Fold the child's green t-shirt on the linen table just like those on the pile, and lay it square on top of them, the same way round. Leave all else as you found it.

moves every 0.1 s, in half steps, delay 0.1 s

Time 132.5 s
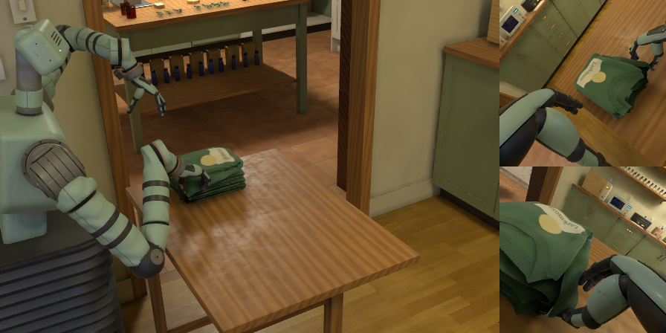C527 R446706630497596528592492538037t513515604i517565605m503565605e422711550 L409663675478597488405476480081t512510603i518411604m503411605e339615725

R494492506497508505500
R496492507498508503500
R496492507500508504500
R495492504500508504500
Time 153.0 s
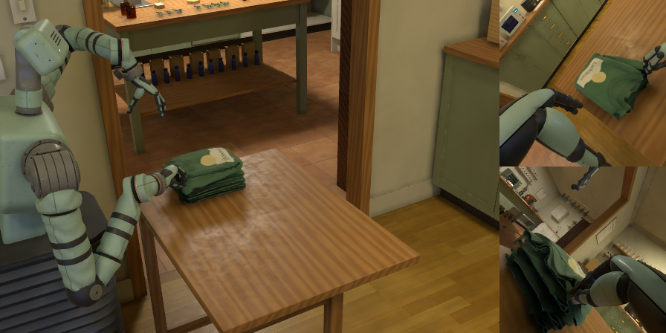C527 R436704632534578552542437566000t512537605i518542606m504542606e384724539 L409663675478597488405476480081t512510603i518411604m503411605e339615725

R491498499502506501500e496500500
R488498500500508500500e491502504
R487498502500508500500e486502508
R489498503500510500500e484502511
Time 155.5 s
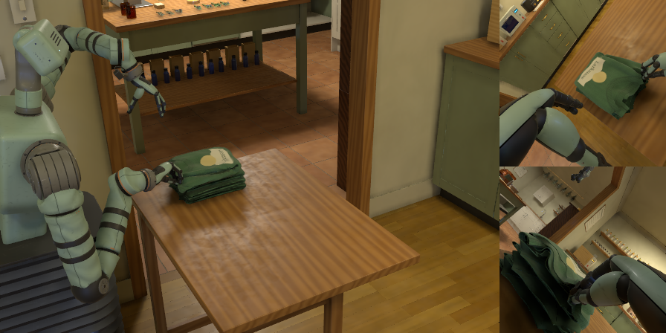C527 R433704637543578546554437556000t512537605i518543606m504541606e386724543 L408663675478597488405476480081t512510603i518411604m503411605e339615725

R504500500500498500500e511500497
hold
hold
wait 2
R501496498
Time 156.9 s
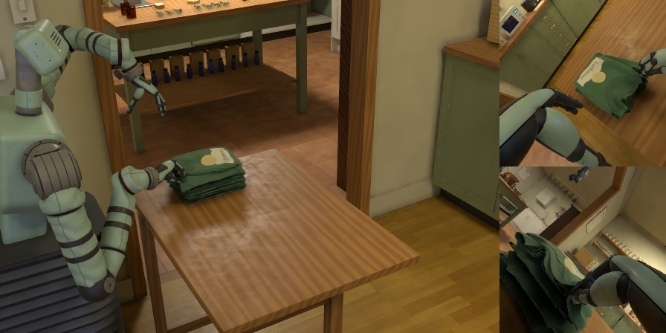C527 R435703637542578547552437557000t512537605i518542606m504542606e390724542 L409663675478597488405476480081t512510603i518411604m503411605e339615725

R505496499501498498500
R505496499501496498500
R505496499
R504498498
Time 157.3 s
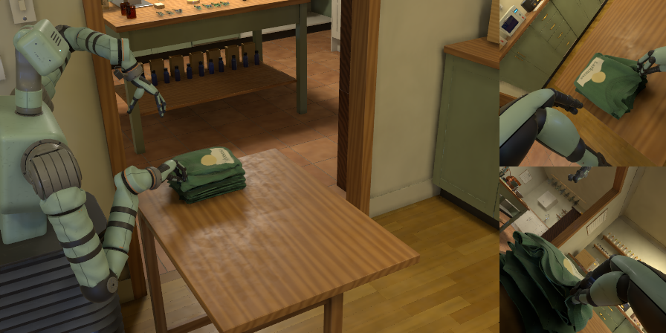C527 R436703637542577548551437558000t512537605i518542606m504542606e393723542 L409663675478597488405476480081t512510603i518411604m503411605e339615725

hold
hold
R494498499
R491498499500502500500
R488498500500504500500
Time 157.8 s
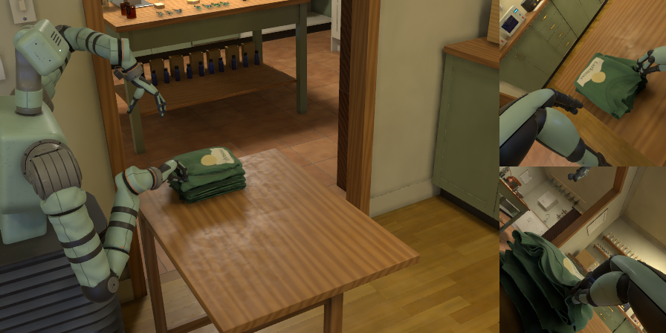C527 R436703637542577548551437558000t512537605i518542606m504542606e392723541 L409663675478597488405476480081t512510603i518411604m503411605e339615725

R488498500500504500500
R488498500500504500500e497500505
R488500500500504500500e503500502
R488500500e506498501
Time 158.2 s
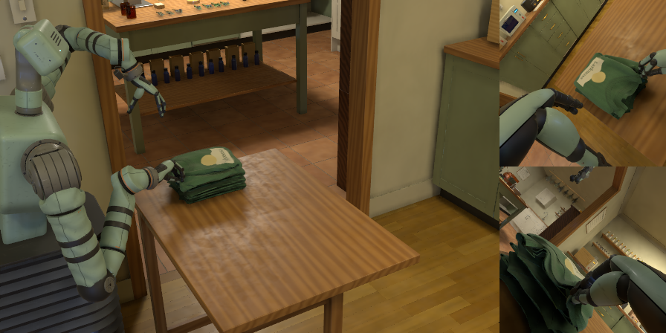C527 R434703637543578546553437557000t512537605i518542606m504542606e390724543 L408663676478597488405476480081t512510603i518411604m503411605e339615725

R491498499500502500500e506498501
Re505498503
hold
R498498499
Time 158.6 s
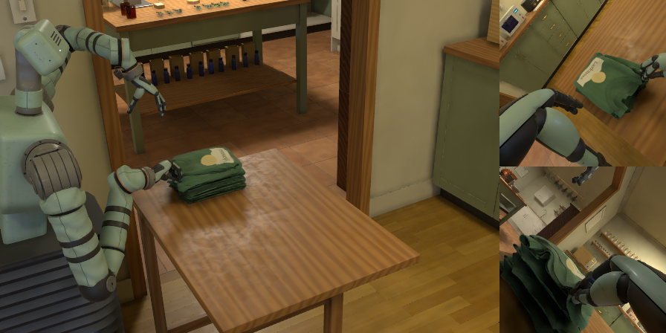C527 R432703638544578545554437556000t512537605i518543606m504542606e391724543 L409663675478597488405476480081t512510603i518411604m503411605e339615725

hold
Rt506539476i496474484
Rt504529485i497482490m501492494
Rt502506496i499499497m500504498
Rt500489500i499510500m499512500
Rt500485499i499511499m498512499
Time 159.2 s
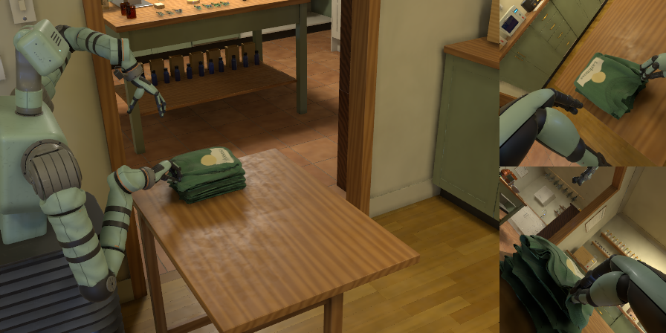C527 R432703638544578545554437556000t513537605i519546606m505545605e390724543 L409663675478597488405476480081t512510603i518411604m503411605e339615725

Rt500485499i499510499m498510500
Rt500492500i500505500m499504500
Rt500498500
Ri500499501
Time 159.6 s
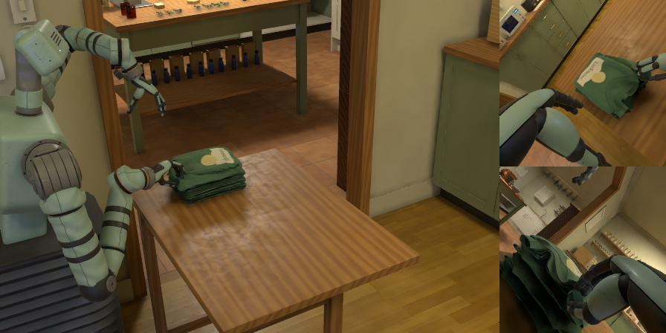C527 R432703638544578545554437556020t513523604i518556605m503556605e390724543 L409663675478597488405476480081t512510603i518411604m503411605e339615725

Rm500499500
Rt500502500m501500500
Rt500506499i500497499m501498500
Rt501510498i500494498m500497499
Rm500497499
Rt500504499i500498499
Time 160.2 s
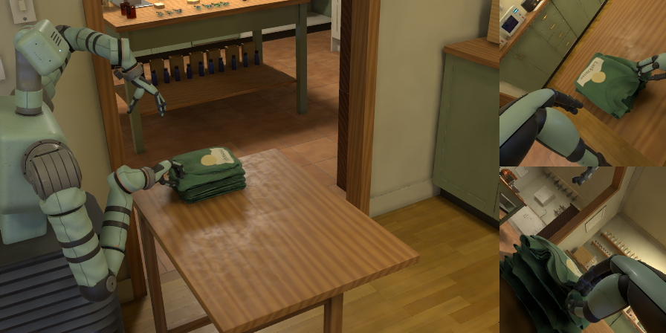C527 R432703638544578545554437556009t513530603i518551604m504553604e390724543 L409663675478597488405476480081t512510603i518411604m503411605e339615725

Rt500499500i500501500
Rt499497501i500502501m500500501
Rt499496501i500502501m500501501
Ri500502501
Rt500498501
R494496494499500502500
R487492487498498503500
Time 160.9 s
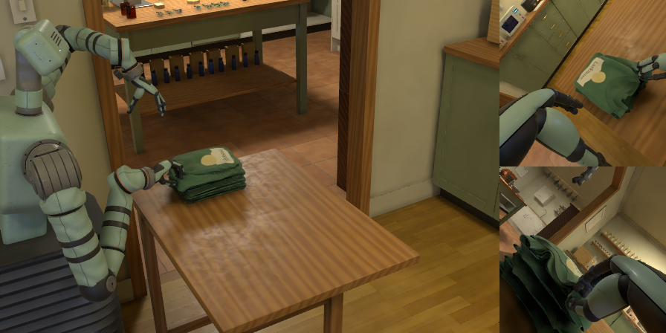C527 R432703638544578545554437556012t513528604i518552605m504553605e390724543 L409663675478597488405476480081t512510603i518411604m503411605e339615725

R484488483497494505500t500499500
R489486484494492506500t500496500i500502500m500502500
R494484487493494508500e515496507
R499484490492496509500e524496514
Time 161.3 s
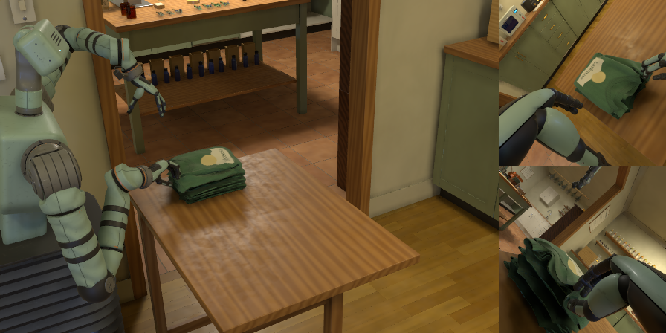C527 R429702635539580544554441560013t513527604i518553605m504553605e390724542 L408663675478597488405476480081t512510603i518411604m503411605e339615725

R502482492491496511500e529496522
R505482491489496510500e529496529
R507480492488496512500e527494533
R508480491488496512500e528492535
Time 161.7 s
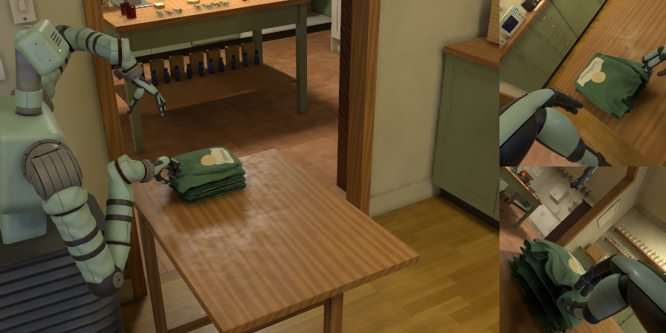C527 R430698633531587539556450566018t513524604i518554605m504555605e397723548 L409663675478597488405476480081t512510603i518411604m503411605e339615725

R506480490488496512500e530490535
R509480489487496513500e539486533
R512478488487498513500e539482535
R512478488487500513500e531484542
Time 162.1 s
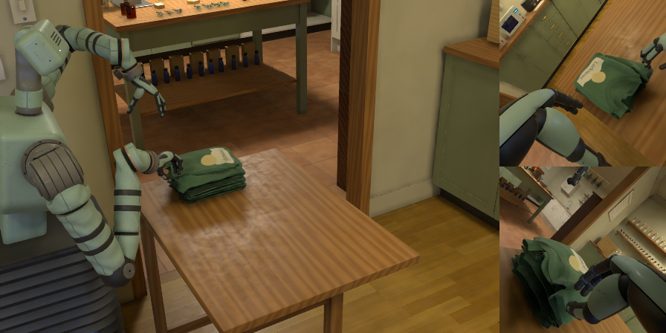C527 R432695631522592533558461572018t513524604i518554605m504555605e402721554 L408663675478597488405476480081t512510603i518411604m503411605e339615725

R513478489486502512500e526484546
R518476490487504511500e532480543
R521476489487506511500e537476536
R525480489487508511500e540474534
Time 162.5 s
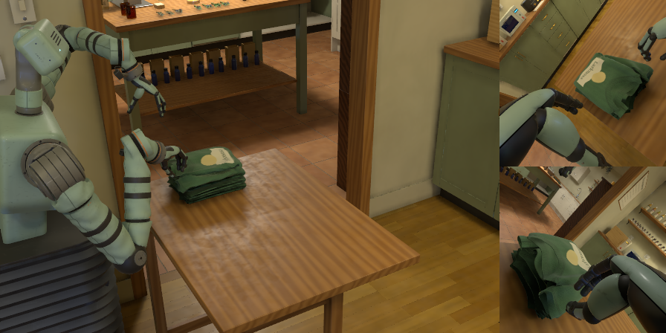C527 R435691629513596523562474574018t513524604i518554605m504555605e409717563 L409663676478597488405476480081t512510603i518411604m503411605e339615725

R529480492488506512500e546470525
R532480494488506512500e558462512
R535478493487506511500e573450491
R535478493487506511500e585440472
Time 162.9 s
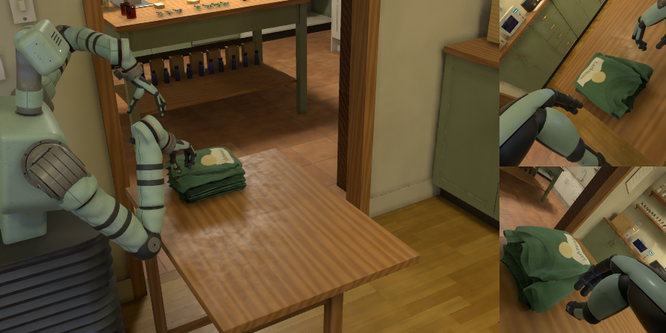C527 R441687627505599513567486573018t513524604i518554605m504555605e420710568 L409663676478597488405476480081t512510603i518411604m503411605e339615725

R536478494488506512500e582436465
R537480492491506511500e569438467
R537480492492504509500e555442470
R536480494490504508500e544444478
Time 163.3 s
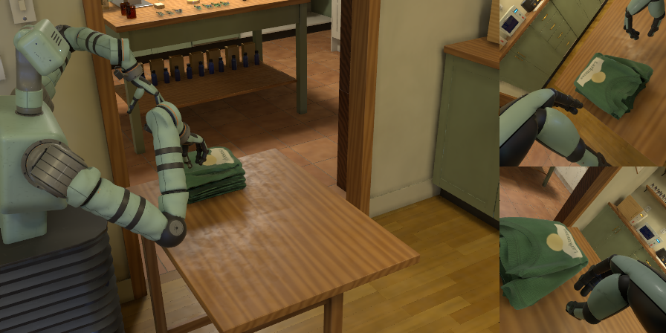C527 R451683625497600503571500570018t513524604i518554605m504555605e440693559 L409664675478597488405476480081t512510603i518411604m503411605e339615725

R535480496490504508500e535448484
R533482496492504509500e529454487
R531484495493504508500e524458487
R530486497494504506500e522460487
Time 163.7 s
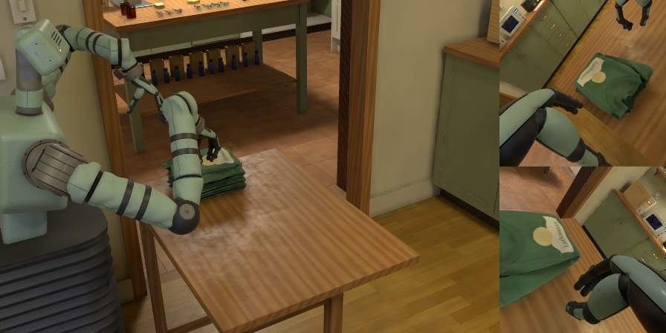C527 R458680625490599496573511567018t513524604i518554605m504555605e448681555 L409663675478597488405476480081t512510603i518411604m503411605e339615725

R523490497495504504500e514470492
R509494496e505488499
hold
hold
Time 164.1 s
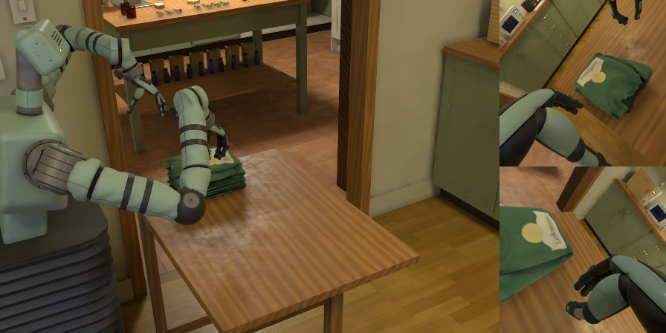C527 R462679624487599493574515565018t513524604i518554605m504555605e450677553 L409663675478597488405476480081t512510603i518411604m503411605e339615725

hold
R509500505501502498500
R519502511e498504511
R522506513502504497500e499500509
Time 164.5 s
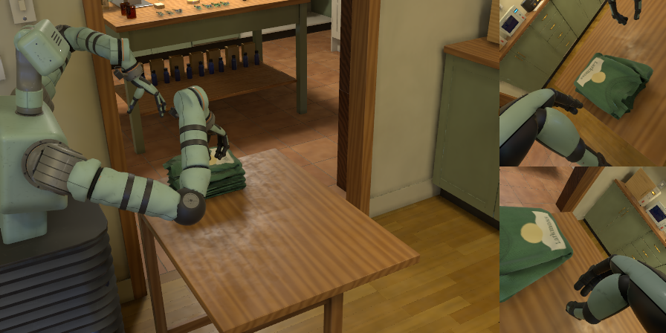C527 R464679625487599493575514565018t513524604i518554605m504555605e450677554 L409663675478597488405476480081t512510603i518411604m503411605e339615725

R524508514502506497500
R526510516502506497500
R527510517501508494500
R525514517501508494500
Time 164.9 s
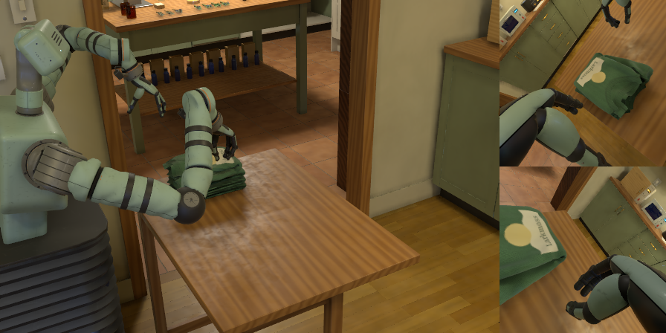C527 R470682629489599495578512562018t513524604i518554605m504555605e449679558 L409663675478597488405476480081t512510603i518411604m503411605e339615725

R526516516501508494500
R526518516504508493500
R523520516504508493500
R521522515501508494500
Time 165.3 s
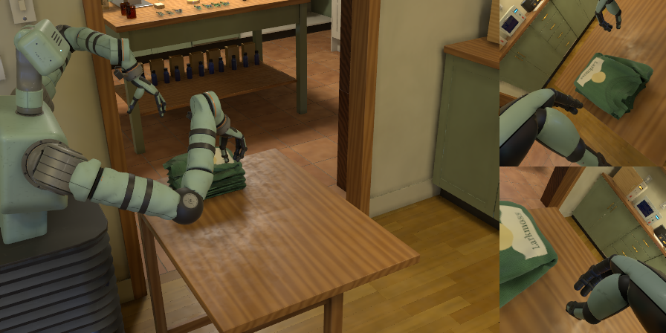C527 R476685633492600496581508558018t513524604i518554605m504555605e447681561 L409663675478597488405476480081t512510603i518411604m503411605e339615725

R519522514501508494500
R516524512503508495500
R514524511503508495500
R511528513503506495500
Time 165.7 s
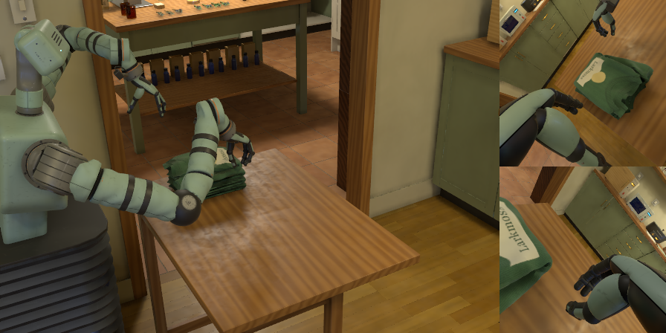C527 R481692637496600498585504552018t513524604i518554605m504555605e445684563 L409663675478597488405476480081t512510603i518411604m503411605e339615725

R507532516503506495500
R502534515502506497500
R499528518502506497500
R494520517502506497500
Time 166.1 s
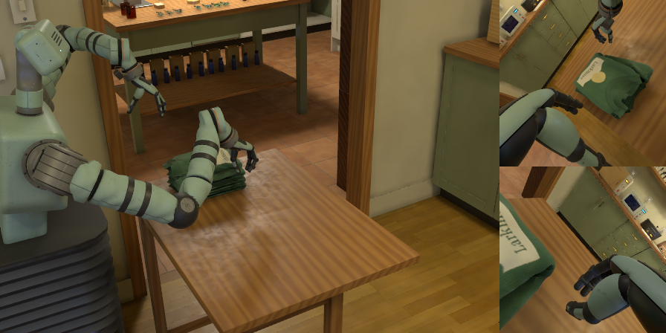C527 R483700641499600499588501548018t513524604i518554605m504555605e443687565 L409663675478597488405476480081t512510603i518411604m503411605e339615725

R492512516
R490506517
R489502519
R492498509
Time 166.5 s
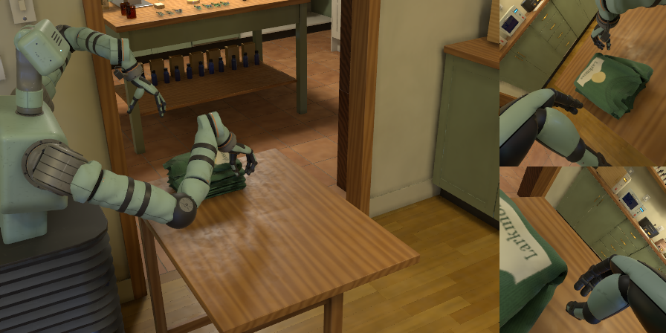C527 R482703644500600500589500546018t513524604i518554605m504555605e442688567 L409663675478597488405476480081t512510603i518411604m503411605e339615725

hold
hold
hold
R496498500
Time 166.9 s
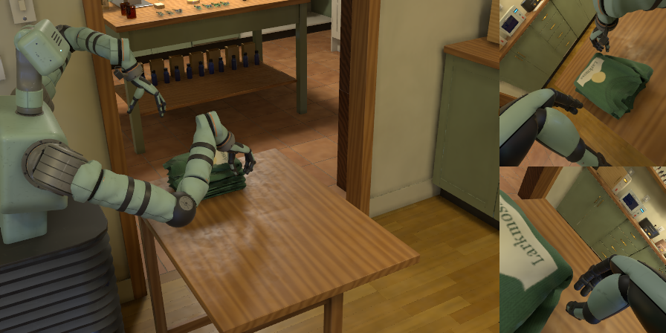C527 R481703646500600500589500546018t513524604i518554605m504555605e442688568 L409663675478597488405476480081t512510603i518411604m503411605e339615725

R493498500500502500500
R492498502
R492496502
R492496505
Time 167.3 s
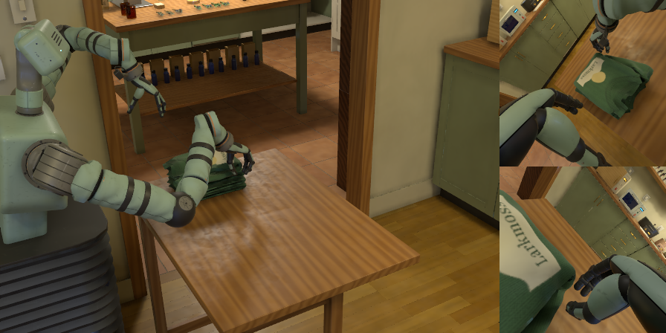C527 R480703647500600500589500545018t513524604i518554605m504555605e441688569 L409663676478597488405476480081t512510603i518411604m503411605e339615725

R492496505
R494498506
R494498506
R494496506
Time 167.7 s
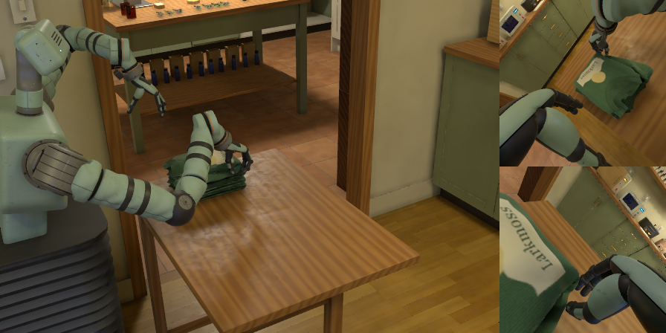C527 R479703648500600500589500545018t513524604i518554605m504555605e441688570 L409663675478597488405476480081t512510603i518411604m503411605e339615725

R494496506
R494498506
R494498506
R495496504
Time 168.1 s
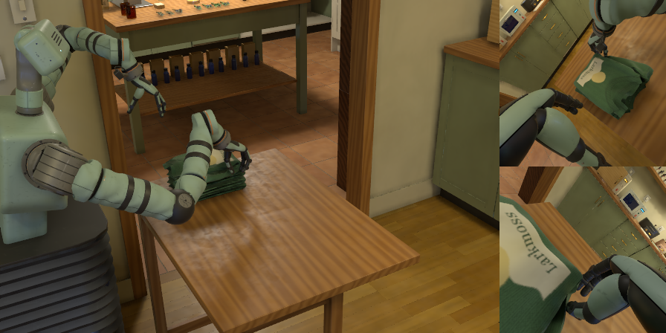C527 R477703650500600500589500545018t513524604i518554605m504555605e440688572 L409663675478597488405476480081t512510603i518411604m503411605e339615725

R496496502
R497496501
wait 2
R498496499
R496496502
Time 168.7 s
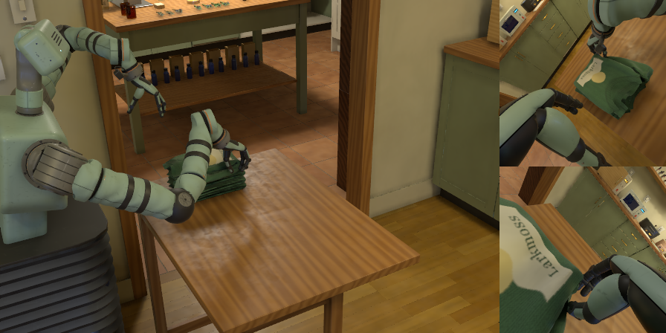C527 R477703651500600500589500545018t513524604i518554605m504555605e440688573 L409663675478597488405476480081t512510603i518411604m503411605e339615725

R495496504
R495496504
R495496504
R495498504
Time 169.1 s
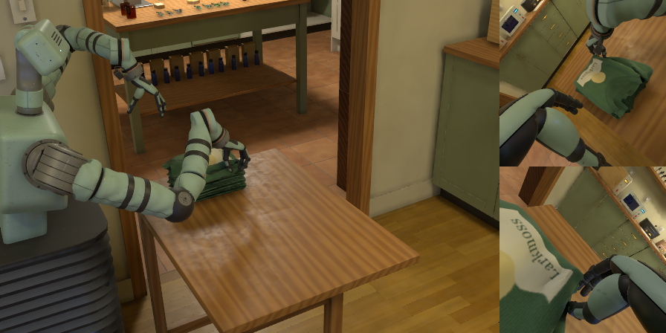C527 R477703652500600500589500545018t513524604i518554605m504555605e440687574 L409663676478597488405476480081t512510603i518411604m503411605e339615725

R496498502
R496496502
hold
hold
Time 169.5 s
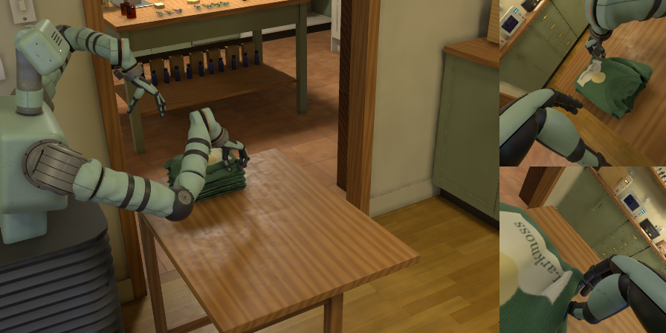C527 R476703653500600500589500545018t513524604i518554605m504555605e440687575 L409663675478597488405476480081t512510603i518411604m503411605e339615725

hold
R501498494
R503498488
R505496484
R505496484
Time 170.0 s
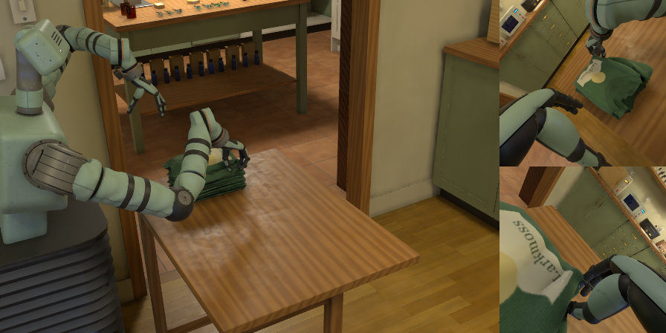C527 R476703652500600500589500545018t513524604i518554605m504555605e440687574 L409663676478597488405476480081t512510603i518411604m503411605e339615725

R505496484
R506496483
R507496481
R507498481
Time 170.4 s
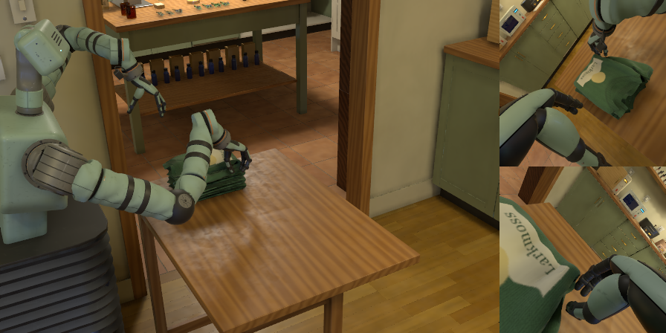C527 R478703649500600500589500545018t513524604i518554605m504555605e441688572 L409663676478597488405476480081t512510603i518411604m503411605e339615725

R507498481
R507496481
R506494483
R508492484
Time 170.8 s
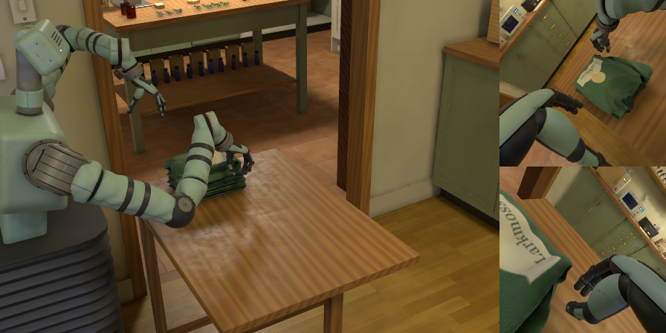C527 R480703645500600500589500545018t513524604i518554605m504555605e441689568 L409663675478597488405476480081t512510603i518411604m503411605e339615725

R507492485
R505492484
R504490486
R502490489
